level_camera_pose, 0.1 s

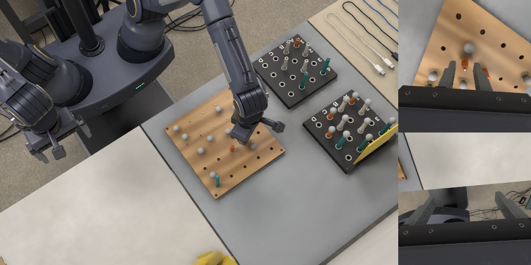R -381 1003 411, 0 100 0, -83 0 -56, 110. L 81 1209 514, 0 100 0, -50 0 -86, 32. Base. Camera 2063, -4 92 40, 100 5 0
R405751353500600500417500444110 L520802379500600500450500414032 B500500500

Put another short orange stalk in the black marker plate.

L520803379500600500450500414032
